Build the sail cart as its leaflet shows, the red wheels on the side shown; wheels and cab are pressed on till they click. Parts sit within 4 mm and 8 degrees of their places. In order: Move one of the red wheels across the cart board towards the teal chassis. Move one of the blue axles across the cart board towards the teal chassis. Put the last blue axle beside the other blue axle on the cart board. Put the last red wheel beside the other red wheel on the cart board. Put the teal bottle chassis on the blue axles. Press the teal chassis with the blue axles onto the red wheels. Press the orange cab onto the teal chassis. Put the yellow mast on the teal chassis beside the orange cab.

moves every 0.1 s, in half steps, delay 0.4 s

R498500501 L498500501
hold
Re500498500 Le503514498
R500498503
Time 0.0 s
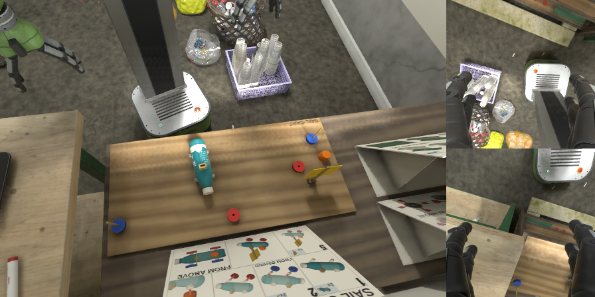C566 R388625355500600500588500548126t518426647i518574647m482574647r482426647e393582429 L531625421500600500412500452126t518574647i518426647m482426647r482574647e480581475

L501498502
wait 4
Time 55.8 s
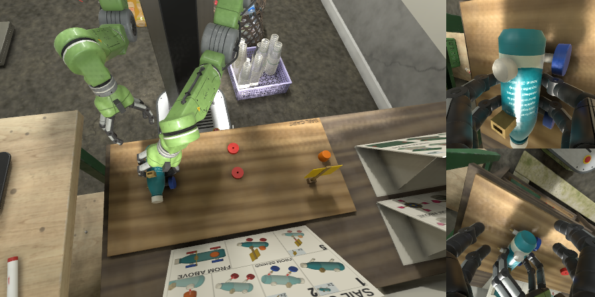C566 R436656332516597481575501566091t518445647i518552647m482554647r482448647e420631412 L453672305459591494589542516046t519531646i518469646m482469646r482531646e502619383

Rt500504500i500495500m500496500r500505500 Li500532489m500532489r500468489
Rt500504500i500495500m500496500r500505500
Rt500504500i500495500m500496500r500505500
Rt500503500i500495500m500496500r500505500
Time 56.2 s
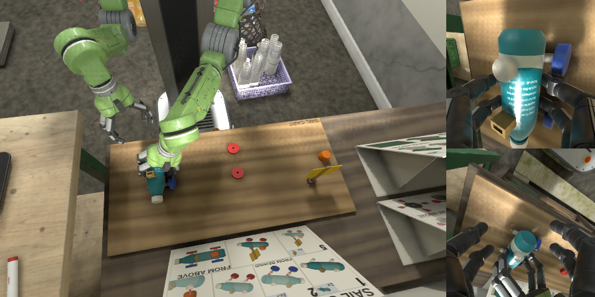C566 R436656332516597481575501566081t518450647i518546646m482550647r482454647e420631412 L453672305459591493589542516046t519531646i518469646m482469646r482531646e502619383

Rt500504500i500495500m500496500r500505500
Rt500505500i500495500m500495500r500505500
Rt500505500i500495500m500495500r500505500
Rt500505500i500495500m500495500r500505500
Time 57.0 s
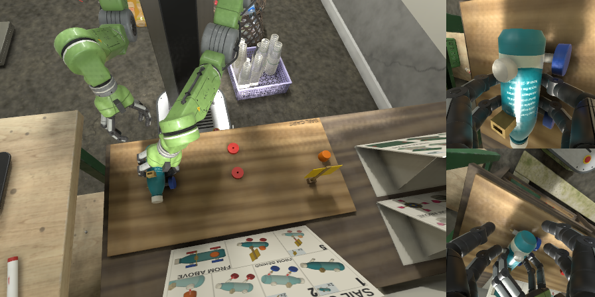C566 R436656332516597481575501566059t518460647i518535647m482540647r482465647e420631412 L453672305459591493589542516046t519531646i518469646m482469646r482531646e502619383

Rt500505500i500495500m500495500r500505500
Rt500505500i500495500m500494500r500505500
Rt500505500i500495500m500494500r500505500
Rt500505500i500495500m500494500r500505500
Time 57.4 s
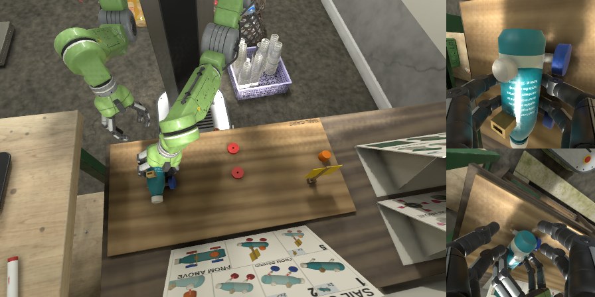C566 R436656332516597481575501566047t518466647i518529647m482534647r482471647e420631412 L453672305459591493589542516046t519531646i518469646m482469646r482531646e502619383

Rt500505500i500495500m500494500r500505500
Rt500505500i500495500m500494500r500505500
Rt500505500i500495500m500494500r500505500
Rt500505500i500495500m500494500r500505500
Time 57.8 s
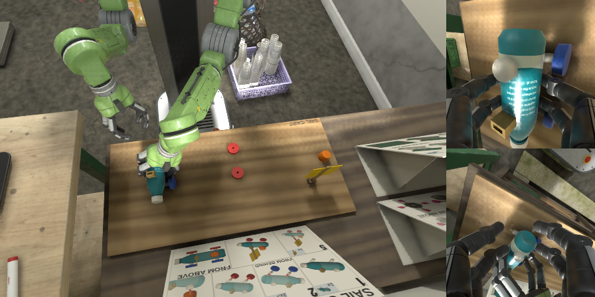C566 R436656332516597481575501566035t518472647i518524647m482528647r482477647e420631412 L453672305459591493589542516046t519531646i518469646m482469646r482531646e502619383

Rt500505500i500495500m500494500r500505500
Rt500505500i500495500m500494500r500505500
Rt500505500i500495500m500494500r500505500
Rt500505500i500496500m500494500r500504500
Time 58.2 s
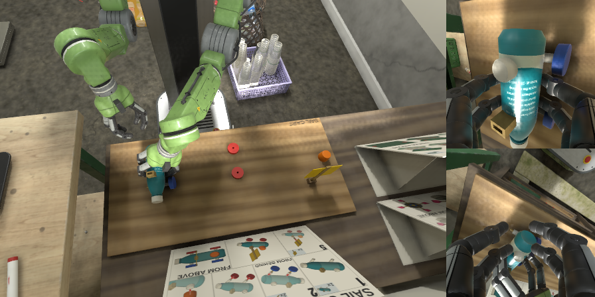C566 R436656332516597481575501566023t518479647i518518647m482521647r482482647e420631412 L453672305459591493589542516046t519531646i518469646m482469646r482531646e502619383

Rt500505500i500497500m500495500
Rt500501500m500498499
Rt500506498i500490496m500490496r500510496
Rt500502500i500499500m500499500r500501500
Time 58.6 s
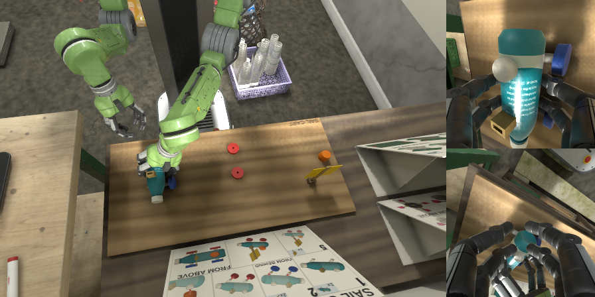C566 R436656332516597481575501566013t518484646i518513647m482515647r482487647e420631412 L453672305459591493589542516046t519531646i518469646m482469646r482531646e502619383

Rt500504499i500495498m500494498r500506498
Rt500499501i500504502m500503501r500496501
Rm500502501r500497501 L501486502
L501466502
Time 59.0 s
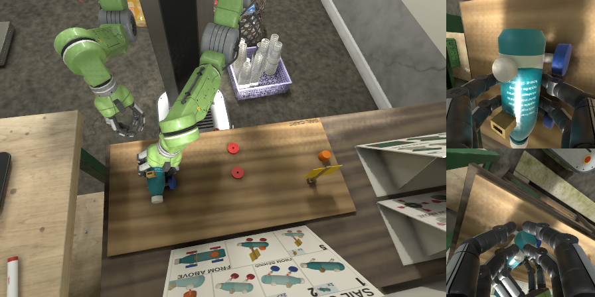C566 R436656332516597481575501566000t518490646i518506645m482508645r482493645e420631412 L453672305459591493589542516046t519531646i518469646m482469646r482531646e502619383

L501450502
L500446503
L500458503506490501500
L501480502514472502500
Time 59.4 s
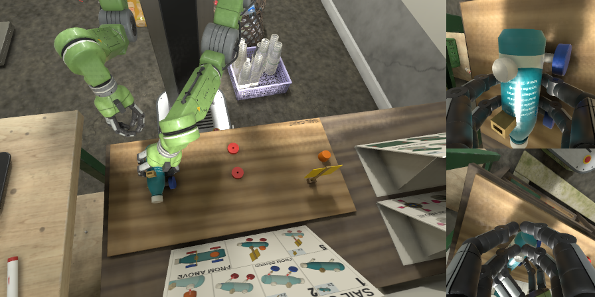C566 R436656332516597481575501566002t518490646i518509646m482509646r482491646e420631412 L453670305459591493589542517046t519531646i518469646m482469646r482531646e502619383

Re500498497 L501496502524448504500e500500497
L501500502532424505500
L501498502541412506500
L501498502542408508500
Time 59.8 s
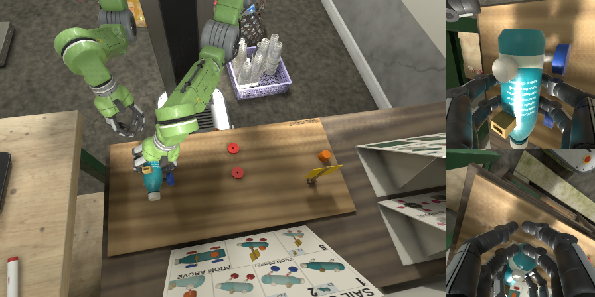C566 R436656332516597481575501566003t518490646i518509647m482510647r482490647e420631412 L453660305459591493588541523046t519531646i518469646m482469646r482531646e501616382

L501498502541408506500
L502498503541408506500
L500498503542408508500
Re500498497 L501500502542408508500e500494500
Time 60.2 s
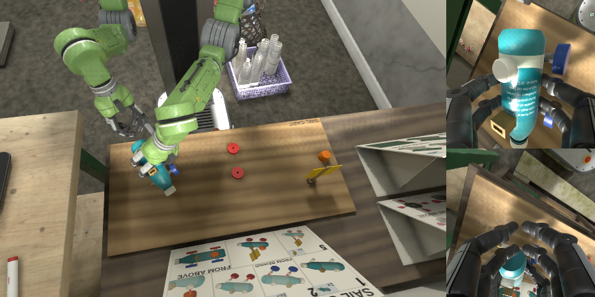C566 R436656332516597481575501566003t518490646i518509647m482510647r482490647e420631412 L453660305459591494557531577046t519531646i518469646m482469646r482531646e502614382

L501498502541406506500
L501496502542406505500
L500498503543408507500
L501498502541408506500
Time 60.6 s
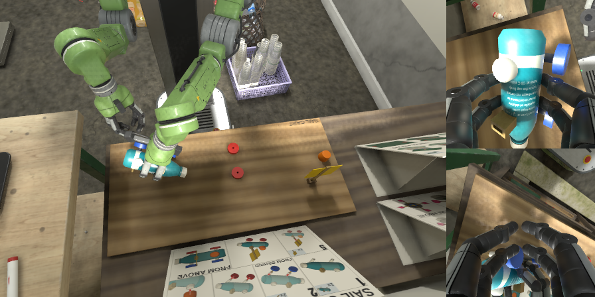C566 R436656332516597481575501566003t518490646i518509647m482510647r482490647e420631412 L453661305459591494491503600046t519531646i518469646m482469646r482531646e502612383

L502498503541408506500
L501498504541408506500e501488502
L501498502536418507500
L501498502529436505500
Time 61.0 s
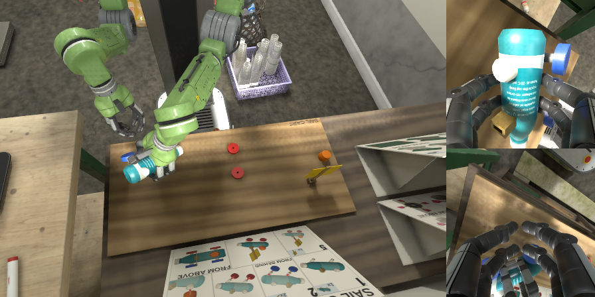C566 R436656332516597481575501566003t518490646i518509647m482510647r482490647e420631412 L453660305459591494429473565046t519531646i518469646m482469646r482531646e502608383

L510498503518460504500
L525498506507484505500
R508498501500498500500 L551502513500496510500
R520496500501494502500 L579502517498500517500
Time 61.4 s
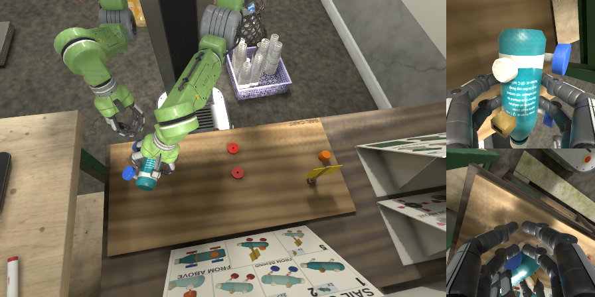C566 R436656332516597481575501566003t518490646i518509647m482510647r482490647e420631413 L453660305459591493409459501046t519531646i518469646m482469646r482531646e502606383

R541492493501486504500 L599504519496502521500e556530535
R563486486502476506500 L607506520496502521500e556530532
R580484483502470506500 L607506520497500522500
R591482480503468508500 L607506520497500522500
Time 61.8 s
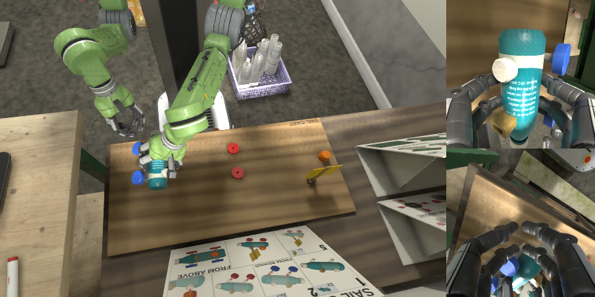C566 R437656332516597481574501567003t518490646i518509647m482510647r482490647e421630412 L461661307454589493412454487046t519531646i518469646m482469646r482531646e508608388

R594484480503466508500 L609508522499502521500
R596482480503464508500 L607506520499502521500
R595482481503464508500 L607504520497500522500
R594480480502464506500 L607504520496500521500
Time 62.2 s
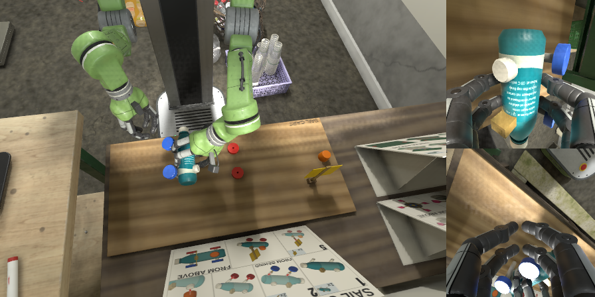C566 R452653329515598486560502580003t518490646i518509647m482510647r482490647e425626402 L484662311440579490421439489046t519531646i518469646m482469646r482531646e520613395

R594482480502464506500 L602508519498500520500
R594482480501466507500 L593512518499500518500e552498482
R594482480501466507500e561444455 L571514516498500514500e530504487
R594482480502466506500 L540514509499502508500e527502486
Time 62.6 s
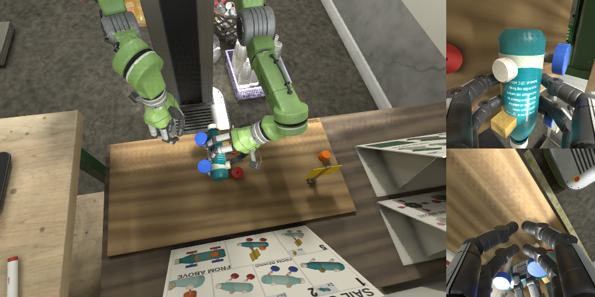C566 R473650324510599493536503593003t518490646i518509647m482510647r482490647e435619389 L507663315427568488433427490046t519531646i518469646m482469646r482531646e531613395

R589480481502466506500 L517510505e516498488
R585484482502468506500 L502506503500500500500e505502496
R569484484501474504500 L498498501e502500499
R544490491500482500500 Le500498497
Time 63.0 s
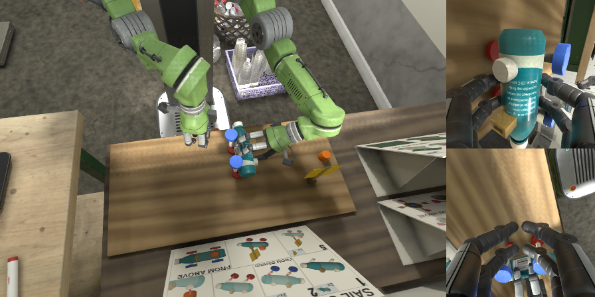C566 R494646320505600498510502599003t518490646i518509647m482510647r482490647e449607379 L525665318419558487443418492046t519531646i518469646m482469646r482531646e540613392

R522494495499490498500
Lt500479493i500531489m500531489r500469488
hold
hold
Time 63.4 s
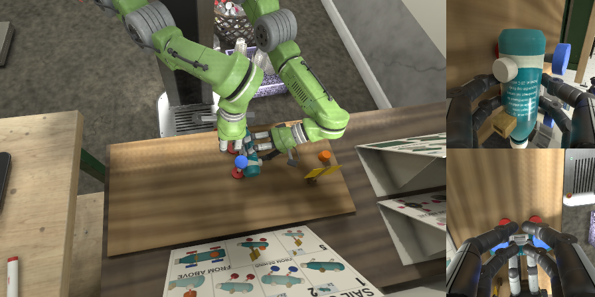C566 R511643316500600501489499599003t518490646i518509647m482510647r482490647e461598371 L527667318419557487443418492046t519531646i518469646m482469646r482531646e540613392

hold
hold
hold
R494498502
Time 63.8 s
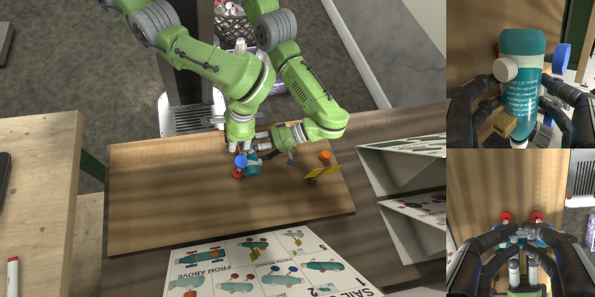C566 R513643316500600500486500599003t518490646i518509647m482510647r482490647e462598371 L527667318419557487443418492046t519531646i518469646m482469646r482531646e540613392

L496498501
hold
hold
hold
L498502501501500502500
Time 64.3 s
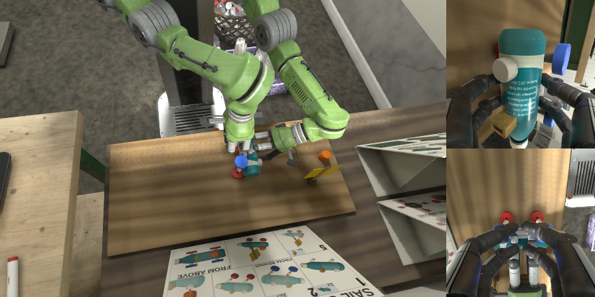C566 R512643315500600500486500599003t518490646i518509647m482510647r482490647e461598371 L527667318419557487443418492046t519531646i518469646m482469646r482531646e540613392

L498506501500498503500
L497508500500498503500
L496508501500500503500
L497508502
L497510502
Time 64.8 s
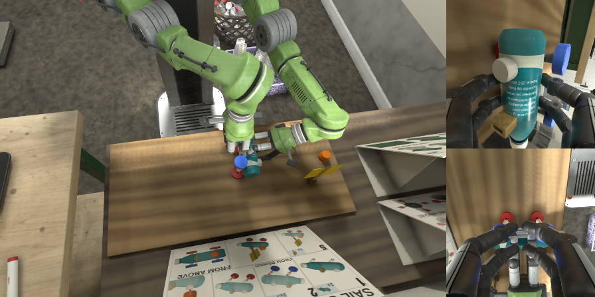C566 R512643315500600500486500599003t518490646i518509647m482510647r482490647e461598371 L526667318418557488444418492046t519531646i518469646m482469646r482531646e541614392

L498510501
L498506501
L498502501
hold
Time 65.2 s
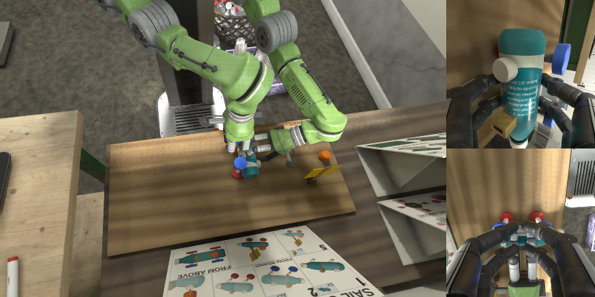C566 R512643315500600500486500599003t518490646i518509647m482510647r482490647e461598371 L526670318418555487446417492046t519531646i518469646m482469646r482531646e541614391

hold
R499512486t500503500i500497500m500497500r500503500
R502526468t500505500i500495500m500495500r500505500
R504536453500498500500i500495500m500495500r500505500
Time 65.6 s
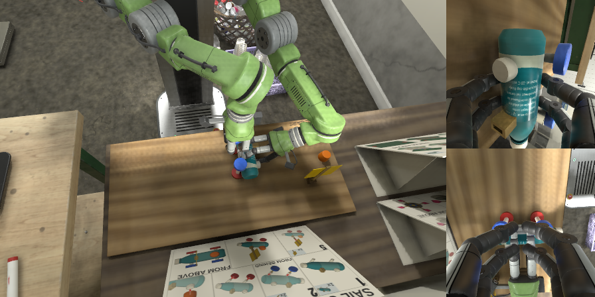C566 R512643315500600500486500599003t518490646i518509647m482510647r482490647e461598371 L526671318418555487446417492046t519531646i518469646m482469646r482531646e541615391

R505544448t500503499i500495498m500495498r500504498
R502542463t500511494i500483491m500483491r500517491
R499534486t500520489i500470482m500471482r500529482
R499524498t500526484i500463474m500464474r500536475
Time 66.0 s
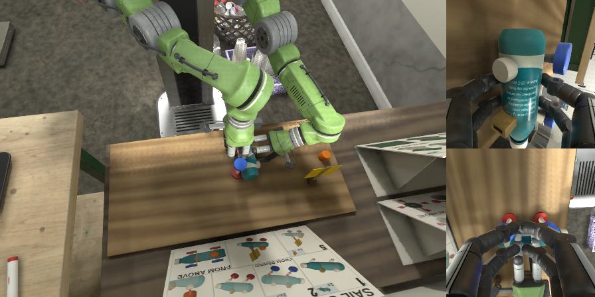C566 R513647311500600500486500599000t518493647i518507647m482507647r482493647e463598366 L526671318418555487445417492046t519531646i518469646m482469646r482531646e541615391

R498514501m500464475
R497510502
R497510502
L498500501
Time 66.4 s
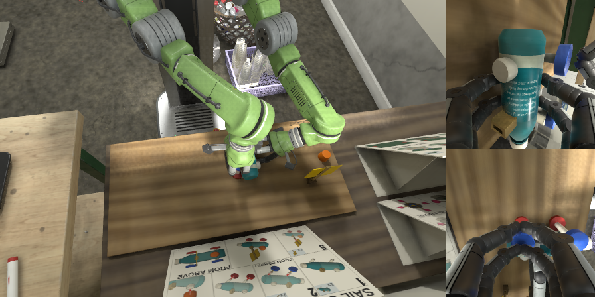C566 R514656304499600501485499599000t518495646i518505646m482505646r482495646e464599363 L526671318418555487445417492046t519531646i518469646m482469646r482531646e541615391

R497508502501500502500
R495498504
R495488504
R497478502
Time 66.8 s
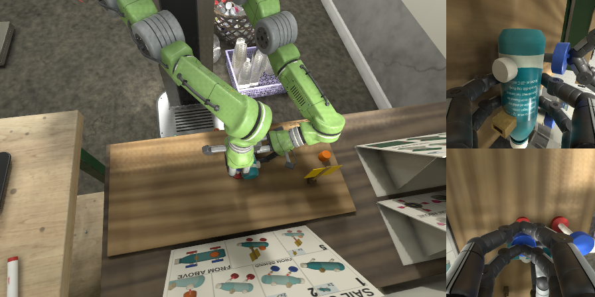C566 R514657304501600500485500599000t518495646i518504646m482505646r482495646e464599363 L526671318418555487445417492046t519531646i518469646m482469646r482531646e541615391

R498472507
R492480532
R489490560
R486496585
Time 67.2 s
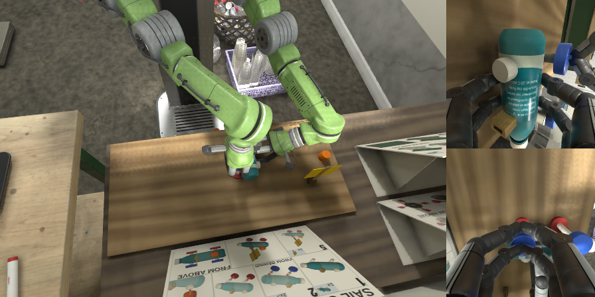C566 R514655304500600501485499599000t518495646i518504646m482505646r482495646e464598363 L526671318418555487446417492046t519531646i518469646m482469646r482531646e541615391

R483500598
R486510585
R490518559
R495522529
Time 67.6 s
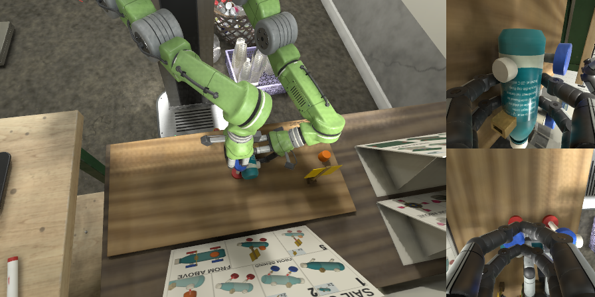C566 R513652312500600500485500599000t518495646i518504646m482505646r482495646e461604372 L526671318418555487446417492046t519531646i518469646m482469646r482531646e541615391

R497524510
R500518503
R498510501
hold
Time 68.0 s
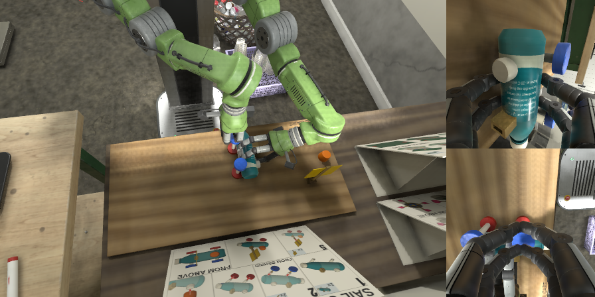C566 R510654328500600500485500599000t518495646i518504646m482505646r482495646e456610381 L526671318418555487445417492046t519531646i518469646m482469646r482531646e541615391

hold
R497500502
R496490501 Lt500478493i500532489m500532489r500468488
R498474494
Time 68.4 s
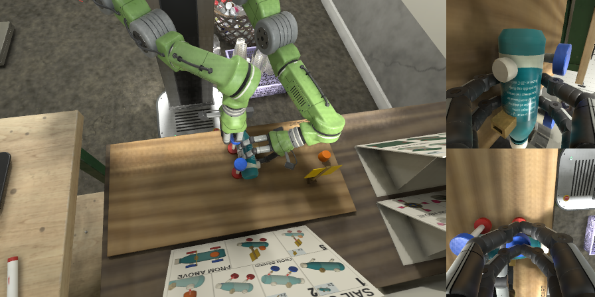C566 R510657328500600500485500599000t518495646i518504646m482505646r482495646e456611381 L526671318418555487445417492046t519531646i518469646m482469646r482531646e541615391

R500456484
R503450465 L498490504
R506452449 L497484502
R506460449500502500500 L498482501
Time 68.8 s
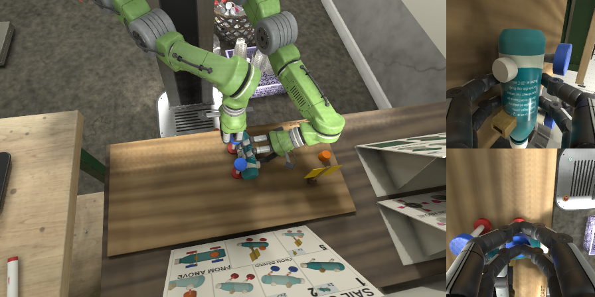C566 R510656328500600501485499599000t518495646i518504646m482505646r482495646e457610380 L526671318418555487446417492046t519531646i518469646m482469646r482531646e541615391

R504472463499502498500 L500484500
R501484482 L498488501
hold
hold
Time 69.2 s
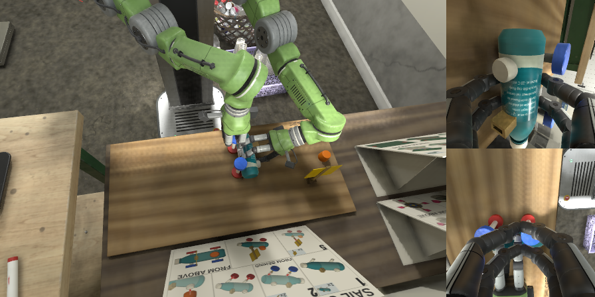C566 R512645319500600501485499599000t518495646i518504646m482505646r482495646e461601372 L526669318418555487445417492046t519531646i518469646m482469646r482531646e541614391

hold
hold
R487500500 L498492501498502494500
R472500499494500499500 L498484501496506488500
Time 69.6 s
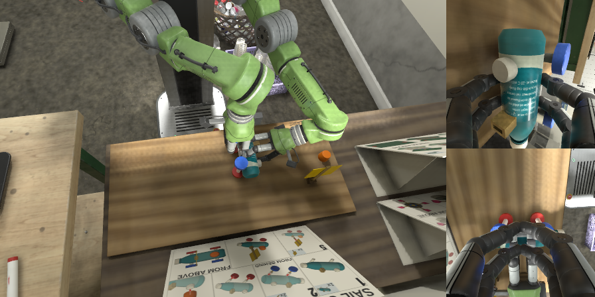C566 R512643315500600500486500599000t518495646i518504646m482505646r482495646e461599371 L526668318418555487445417492046t519531646i518469646m482469646r482531646e541613391

R445502498490500497500 L497470502492510481500
R422502495488500497500 L494460502489514473500
R408504493486500498500 L494456502488516469500
R404506491483500498500i500465475m500466476r500534476 L494456502488518469500
